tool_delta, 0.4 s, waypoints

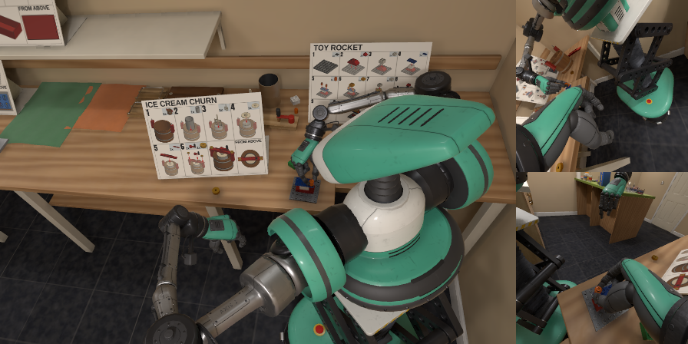R 52 1003 706, 18 89 -43, -86 -6 -50, 3, tips 16 34 124, 16 59 125, 6 45 62, -10 43 56, -22 42 51. L -198 954 456, 0 100 0, -97 0 -26, 29, tips 15 -16 124, 15 -77 125, 6 -43 74, -10 -40 66, -22 -39 59. Base. Camera 1076, -10 79 60, 99 12 0

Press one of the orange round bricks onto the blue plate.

R499497501501500500497t501515495i502487495m500500500r500500500l501499501 L500500500500500500501t500500500i500500500m500499499r500499499l500500499 B500500501
